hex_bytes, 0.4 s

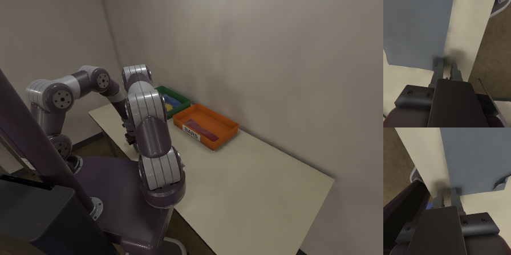R -182 738 557, 0 100 0, 80 0 60, 20. L -322 737 741, 0 100 0, -80 0 -60, 21. Base. Camera 760, -2 62 78, 100 3 0

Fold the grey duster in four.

7FB6FE7307F57F8800A7C7F78F973C80B807803AA2800800800
